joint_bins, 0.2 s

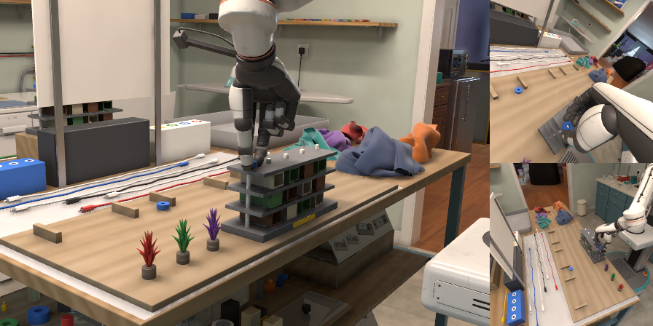R joints -37 10 108 -63 90 93, 520 175 1012, 2 1 -100, 37 -93 0, 17, tips 20 46 177, 34 84 178, 8 83 178, -14 61 79, -31 59 72. Torso joints 499. Base. Camera -74 975 1233, 59 -78 -23, -79 -61 3

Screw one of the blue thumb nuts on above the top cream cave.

134 154 93 130 185 154 3 128 128 128 128 128 128 128 128 128 128 128 128 128 128 128 128 128 128 128
